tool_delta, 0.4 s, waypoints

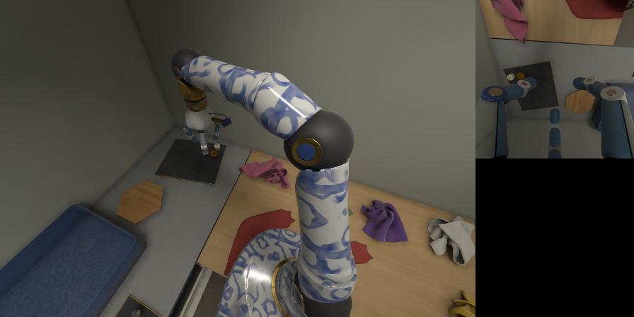R -116 414 395, 0 100 0, -77 0 -64, 67, tips 0 -41 147, 36 21 146, -36 21 146. Base. Head 20 52. Camera 1607, 0 79 61, 100 0 0

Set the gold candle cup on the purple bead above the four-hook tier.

R500501500500500500501t500500500i500500500m500500500 B526501487
